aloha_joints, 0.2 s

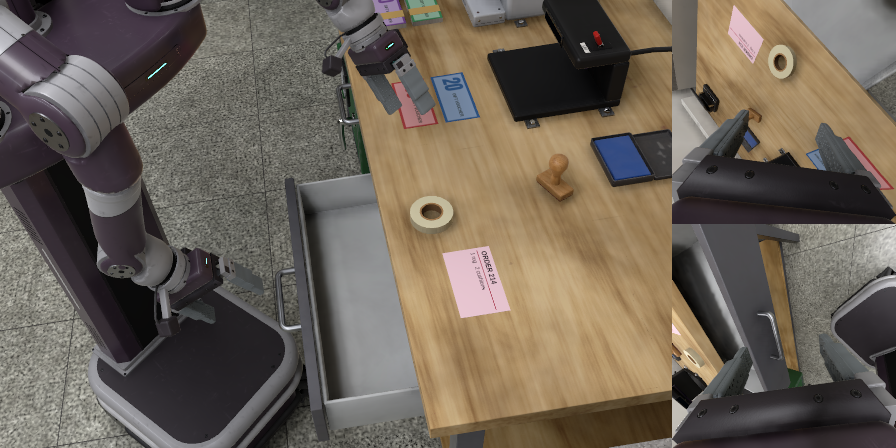R joints -10 50 60 86 145 45 83, 339 -50 812, 28 45 -84, -60 -61 -53, 94. L joints 33 23 47 107 -34 -32 78, 417 340 969, 57 1 -82, -80 25 -55, 94. Torso joints 831. Camera 964 -440 1771, -46 48 -75, 79 61 -9
[0.571, 0.406, 0.814, 1.868, -0.594, -0.557, 1.356, 1.00, -0.168, 0.870, 1.045, 1.507, 2.532, 0.777, 1.455, 1.00, 0.831]

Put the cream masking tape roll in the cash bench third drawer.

[0.486, 0.409, 0.852, 1.796, -0.465, -0.497, 1.166, 1.00, -0.167, 0.871, 1.045, 1.507, 2.531, 0.778, 1.456, 1.00, 0.831]
